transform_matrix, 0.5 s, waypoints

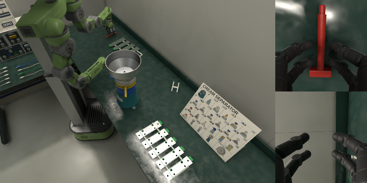R 475 136 933, 96 28 0, -1 0 -100, 40, tips 19 -28 147, 18 28 146, -18 28 146, -18 -28 147. L 256 717 803, 0 -1 -100, -64 77 0, 32, tips 19 24 146, 18 -24 146, -18 -23 146, -18 24 147. Base. Camera 495 -1093 1919, 1 64 -77, 100 -5 -2
right matrix: 0.280 -0.006 0.960 0.475 -0.960 0.003 0.280 0.136 -0.004 -1.000 -0.005 0.933; gripper: 0.040; thumb: 0.019 -0.028 0.147; index: 0.018 0.028 0.146; middle: -0.018 0.028 0.146; ring: -0.018 -0.028 0.147
left matrix: -0.770 -0.639 -0.004 0.256 -0.639 0.770 -0.008 0.717 0.008 -0.004 -1.000 0.803; gripper: 0.032; thumb: 0.019 0.024 0.146; index: 0.018 -0.024 0.146; middle: -0.018 -0.023 0.146; ring: -0.018 0.024 0.147
base: 0.000 0.000 0.000

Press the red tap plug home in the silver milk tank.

right matrix: 0.280 -0.006 0.960 0.475 -0.960 0.002 0.280 0.136 -0.003 -1.000 -0.005 0.933; middle: -0.018 0.029 0.147
left matrix: -0.769 -0.639 -0.003 0.257 -0.639 0.769 -0.006 0.717 0.006 -0.003 -1.000 0.797; gripper: 0.030; thumb: 0.019 0.022 0.146; index: 0.018 -0.021 0.147; middle: -0.018 -0.021 0.146; ring: -0.018 0.021 0.147
